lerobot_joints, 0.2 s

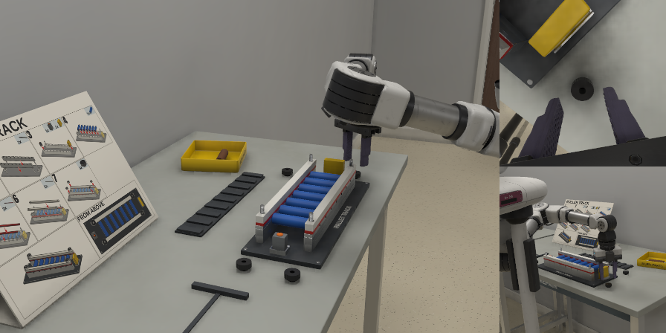R joints -13 106 85 123 74 86 -145, 493 -307 871, 0 0 -100, 57 -82 -1, 44. Torso joints 530. Base. Camera 812 1077 1354, -4 -94 -34, -100 4 -1
{"j1.pos": -12.7, "j2.pos": 105.9, "j3.pos": 84.9, "j4.pos": 122.5, "j5.pos": 73.6, "j6.pos": 85.8, "j7.pos": -144.8, "grip.pos": 40, "t1.pos": 529.8, "forward.pos": 0.0, "left.pos": 0.0, "turn_left.pos": 0.0}

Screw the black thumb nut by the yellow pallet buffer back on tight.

{"j1.pos": -12.9, "j2.pos": 105.7, "j3.pos": 85.1, "j4.pos": 122.9, "j5.pos": 74.1, "j6.pos": 85.5, "j7.pos": -144.4, "grip.pos": 40, "t1.pos": 529.8, "forward.pos": -0.1, "left.pos": 0.0, "turn_left.pos": 0.0}
